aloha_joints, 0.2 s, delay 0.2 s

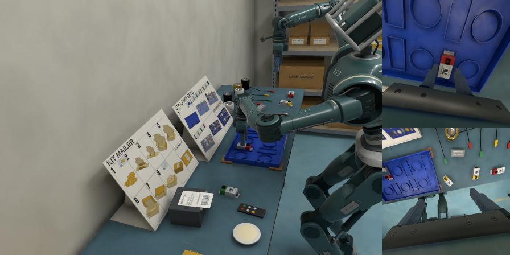R joints -21 135 35 111 -49 82 -140, 384 -259 1102, 0 0 -100, 0 -100 0, 110. L joints 77 28 -87 91 -101 87 -118, 482 100 848, 1 -1 -100, 1 100 -1, 39. Torso joints 358. Base. Camera 178 1319 1605, 37 -80 -47, -92 -37 -10
[1.351, 0.494, -1.511, 1.589, -1.767, 1.522, -2.053, 0.35, -0.358, 2.359, 0.617, 1.934, -0.847, 1.424, -2.446, 1.00, 0.358, 0.000, 0.000, 0.000]

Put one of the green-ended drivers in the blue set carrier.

[1.397, 0.659, -1.473, 1.690, -1.713, 1.568, -2.145, 0.40, -0.358, 2.359, 0.617, 1.934, -0.847, 1.424, -2.446, 1.00, 0.358, 0.000, 0.000, 0.000]
